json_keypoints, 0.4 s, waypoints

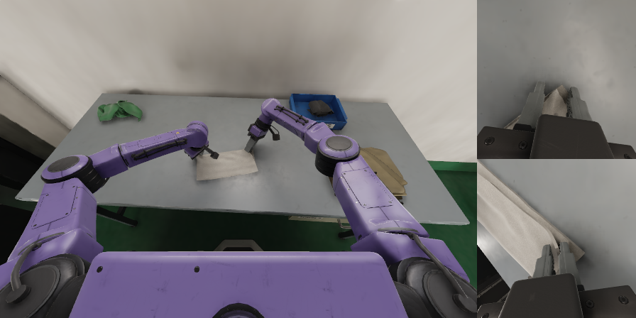R 580 -50 827, -35 42 -84, 67 -52 -53, 12. L 541 197 826, 20 23 -95, 76 -64 0, 34. Base. Head 0 57. Camera 120 0 1452, 54 0 -84, 0 -100 0
{"right": {"points": [621.0, -99.8, 927.8, 569.0, -41.3, 835.5, 590.2, -58.0, 818.5]}, "left": {"points": [516.9, 169.3, 940.0, 561.7, 179.9, 826.0, 520.5, 214.6, 825.7]}, "base": [0.0, 0.0, 0.000], "head": [0.000, 1.000]}

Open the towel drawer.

{"right": {"points": [623.7, -99.9, 939.3, 568.1, -39.4, 848.9, 599.1, -63.9, 825.2]}, "left": {"points": [518.2, 170.5, 950.5, 565.0, 176.7, 835.8, 517.2, 217.8, 835.8]}, "base": [-0.6, 0.0, 0.000]}
